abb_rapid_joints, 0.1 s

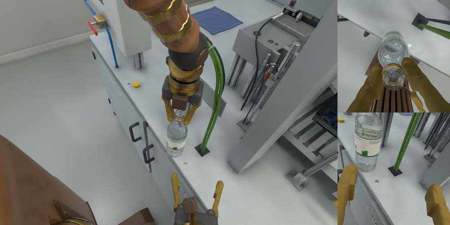R joints 90 16 46 129 -22 67 -63, 379 56 129, 63 69 -34, 74 -67 1, 100. L joints 149 -14 -4 115 24 -36 29, 420 207 212, 0 1 -100, 71 -71 -1, 25. Torso joints 355. Camera 225 -29 630, 34 50 -80, 84 -53 3
T_ROB_R: MoveAbsJ [90.2,16.2,46.3,128.6,-21.8,66.7,-62.8], vmax, fine, tool0;
T_ROB_R: g_MoveTo 100.0;
T_ROB_L: MoveAbsJ [148.9,-14.2,-4.1,115.0,24.0,-35.5,29.1], vmax, fine, tool0;
T_ROB_L: g_MoveTo 25.4;
Set_torso [355.2];

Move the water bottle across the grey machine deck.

T_ROB_R: MoveAbsJ [89.4,14.1,47.2,124.6,-21.0,64.8,-62.2], vmax, fine, tool0;
T_ROB_L: MoveAbsJ [149.6,-16.6,4.5,112.2,19.8,-36.2,41.3], vmax, fine, tool0;
T_ROB_L: g_MoveTo 0.5;
